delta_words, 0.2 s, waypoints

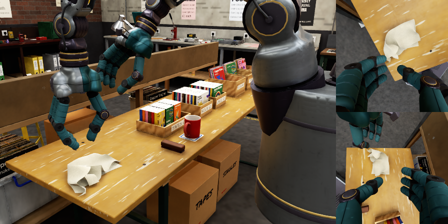R -208 273 1122, -48 84 -25, -74 -23 64, 59, tips 0 -45 232, 37 43 235, 0 43 235, -37 43 235. L -282 390 874, -1 100 0, 85 0 52, 33, tips 0 32 232, 37 -30 234, 0 -29 235, -37 -30 235. Camera 580, 0 33 94, 100 -1 0

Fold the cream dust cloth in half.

R down 20 tipaway 0 open 1t500499500i500500500m500500500r500500500 L right 0 tipaway 0 open 1t500500500i500500500m500499500r500500500
